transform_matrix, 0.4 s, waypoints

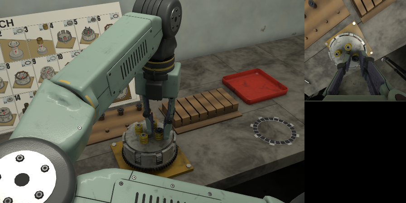R 615 14 109, 0 0 -100, -67 -74 0, 26. Base. Camera 167 286 538, 71 -41 -57, -51 -86 -3
matrix: 0.738 -0.674 -0.001 0.615 -0.674 -0.738 0.004 0.014 -0.003 -0.002 -1.000 0.109; gripper: 0.026
base: 0.000 0.000 0.000

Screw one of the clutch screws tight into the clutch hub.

matrix: 0.738 -0.674 -0.001 0.616 -0.674 -0.738 0.004 0.014 -0.003 -0.002 -1.000 0.108; gripper: 0.010
